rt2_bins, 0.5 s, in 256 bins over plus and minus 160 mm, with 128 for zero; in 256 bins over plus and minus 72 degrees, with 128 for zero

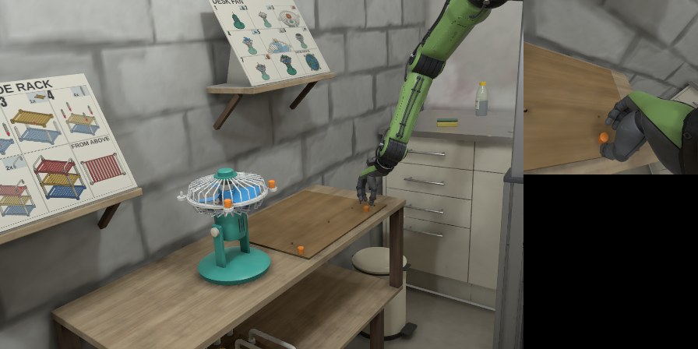R -69 -551 54, 8 -6 -100, -58 -81 0, 33, tips 15 23 124, 24 71 126, 7 70 125, -10 40 66. Base. Camera 1386 67 613, -78 -57 -27, -57 82 -7

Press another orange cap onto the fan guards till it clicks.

0 128 127 108 129 128 125 165 128 128 128 128 128 128 128 128 128 128 128 128 128 128 128
